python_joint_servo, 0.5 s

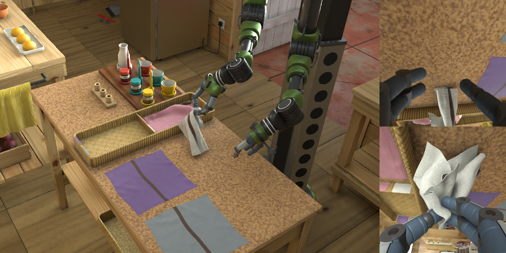R joints -61 16 69 -56 -88 -41, 464 180 153, 54 20 -81, -47 88 -10, 0, tips 0 -4 142, 12 7 145, -12 7 145. L joints 58 -14 100 51 -62 135, 360 419 122, 29 -31 -90, 92 36 17, 44, tips 0 32 146, 12 -30 147, -12 -30 147. Torso joints 806. Base. Camera 904 1535 1183, -23 -75 -61, -96 26 3
right.servo_j([-1.069, 0.271, 1.211, -0.975, -1.530, -0.723])
right.gripper.move(0.000)
right.move_thumb(0.000, -0.004, 0.142)
right.move_index(0.012, 0.007, 0.145)
right.move_middle(-0.012, 0.007, 0.145)
left.servo_j([1.018, -0.248, 1.748, 0.899, -1.090, 2.353])
left.gripper.move(0.044)
left.move_thumb(0.000, 0.032, 0.146)
left.move_index(0.012, -0.030, 0.147)
left.move_middle(-0.012, -0.030, 0.147)
torso.move(0.806)
base.move(0.000, 0.000, 0.000)

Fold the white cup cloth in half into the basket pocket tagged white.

right.servo_j([-1.083, 0.246, 1.435, -1.003, -1.584, -0.959])
right.move_thumb(0.000, 0.008, 0.136)
right.move_index(0.012, -0.005, 0.139)
right.move_middle(-0.012, -0.006, 0.139)
left.servo_j([1.094, -0.230, 1.710, 1.119, -1.198, 2.350])
left.gripper.move(0.054)
left.move_thumb(0.000, 0.036, 0.146)
left.move_index(0.012, -0.035, 0.147)
left.move_middle(-0.012, -0.035, 0.147)
